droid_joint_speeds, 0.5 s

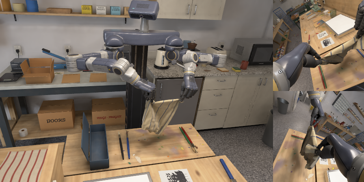R joints 48 92 -83 95 117 -54 -28, 486 -64 293, 1 21 -98, 35 91 20, 0, tips 15 42 125, 16 56 127, 7 45 63, -10 43 56, -22 42 51. L joints 54 91 -79 116 68 -71 69, 477 123 283, 0 -26 -97, -100 1 0, 0, tips 14 -39 125, 17 -51 126, 6 -45 63, -10 -43 56, -22 -42 51. Torso joints 665. Base. Camera 1336 -342 777, -87 21 -44, 21 98 5

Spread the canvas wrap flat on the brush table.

[0.17, -0.02, -0.04, 0.31, -0.08, 0.10, 0.13, 1.00, 0.000, 0.000, 0.000, 0.000, 0.000, 0.000, 0.000, 0.000, 0.000, 0.000, 0.000, 0.000, 0.000, 0.000, 0.000, 0.09, 0.01, -0.02, 0.21, -0.03, -0.02, 0.14, 1.00, 0.000, 0.000, 0.000, 0.000, 0.000, 0.000, 0.000, 0.000, 0.000, 0.000, 0.000, 0.000, 0.000, 0.000, 0.000, 0.001, 0.000, 0.000, 0.000]
